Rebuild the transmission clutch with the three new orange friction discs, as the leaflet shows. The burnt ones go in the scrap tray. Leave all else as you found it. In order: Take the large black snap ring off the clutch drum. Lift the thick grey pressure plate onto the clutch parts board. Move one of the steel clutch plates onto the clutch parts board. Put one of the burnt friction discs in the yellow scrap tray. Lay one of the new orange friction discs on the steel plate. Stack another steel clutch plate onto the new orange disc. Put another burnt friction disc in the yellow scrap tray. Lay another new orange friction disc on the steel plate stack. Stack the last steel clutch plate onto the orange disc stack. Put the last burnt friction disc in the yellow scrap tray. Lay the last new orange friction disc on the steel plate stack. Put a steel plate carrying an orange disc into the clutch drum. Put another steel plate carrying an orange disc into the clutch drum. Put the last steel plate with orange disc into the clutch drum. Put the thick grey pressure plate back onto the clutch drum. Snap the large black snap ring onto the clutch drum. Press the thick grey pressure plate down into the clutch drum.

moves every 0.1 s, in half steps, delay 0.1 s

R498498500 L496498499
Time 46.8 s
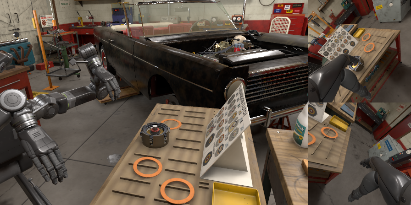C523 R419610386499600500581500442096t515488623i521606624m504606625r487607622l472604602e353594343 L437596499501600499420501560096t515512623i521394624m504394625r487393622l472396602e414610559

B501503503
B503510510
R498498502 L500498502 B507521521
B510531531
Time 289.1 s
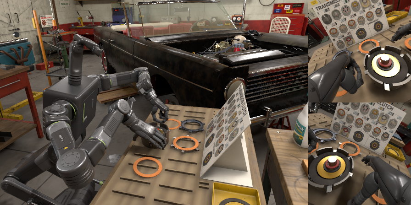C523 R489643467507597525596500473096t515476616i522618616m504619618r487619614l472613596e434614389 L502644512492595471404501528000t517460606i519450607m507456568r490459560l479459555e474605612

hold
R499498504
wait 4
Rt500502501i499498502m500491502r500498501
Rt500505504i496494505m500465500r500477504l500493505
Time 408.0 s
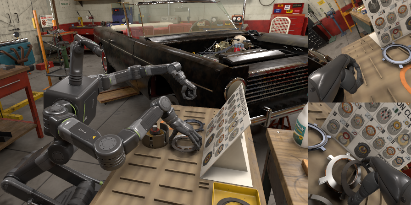C523 R530647467501600499599499484096t516483619i521613620m504614621r488609621l472607601e457614410 L549635569495597477404501527000t517459606i520450607m507456568r490458560l478459554e463605627

R485494439500508498500
R484494435500508498500
R483496430500508500500
R482498428498510500500
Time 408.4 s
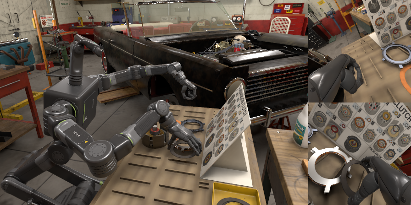C523 R527646454502600500598498479096t516483619i521613620m504614621r488609621l472607601e451615402 L549635569495597477404501527000t517459606i520450607m507456568r490458560l478459554e463605627

R482496428498510498500 L498498500
R482496428498510498500
R484496429500510498500
R485496429500510498500
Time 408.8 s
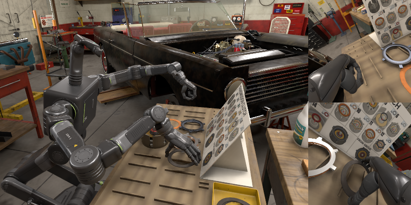C523 R524646440503600498596497472096t516483619i521613620m504614621r488609621l472607601e442615394 L549635569495597477404501527000t517459606i520450607m507456568r490458560l478459554e463605627

R488494427498510498500t499502501
R490494428498510498500
R494492429498512498500
R498492430498512498500
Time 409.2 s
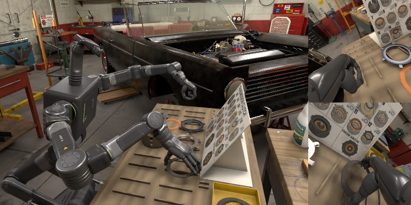C523 R522645425504600498594495465096t515483620i521613620m504614621r488609621l472607601e434614389 L549635569495597477404501527000t517459606i520450607m507456568r490458560l478459554e463605627

R503490431499512496500
R505486431497512495500
R510482430497512495500
R517482434497510495500
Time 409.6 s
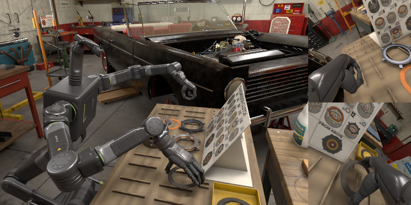C523 R523644410506600496590493457096t515483620i521613620m504614621r488609621l472607601e429613386 L549635569495597477404501527000t517459606i520450607m507456568r490458560l478459554e463605627

R523486437497510495500
R529488443497510495500
R538488449497510493500
R546490453495510493500
